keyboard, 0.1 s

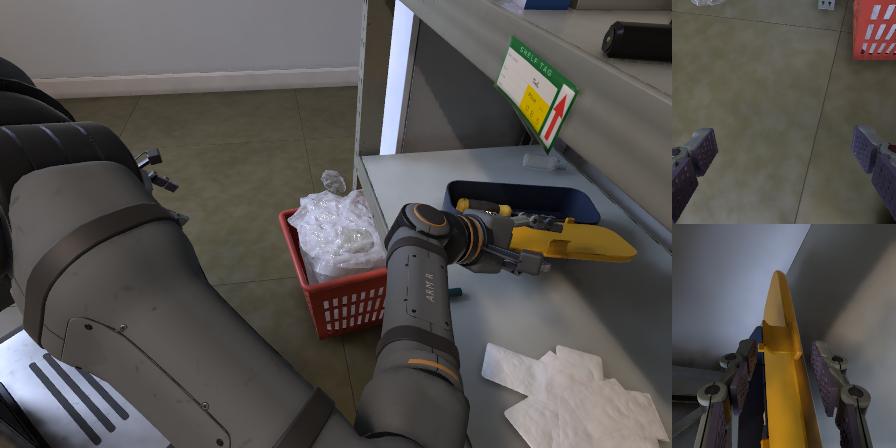R 313 406 424, 91 32 27, -17 87 -47, 48. L -358 592 746, 56 73 38, 43 14 -89, 106. Camera 871, 1 66 76, 100 -2 0

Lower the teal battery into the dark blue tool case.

R> a13 r2 s4 k2 e1 z11
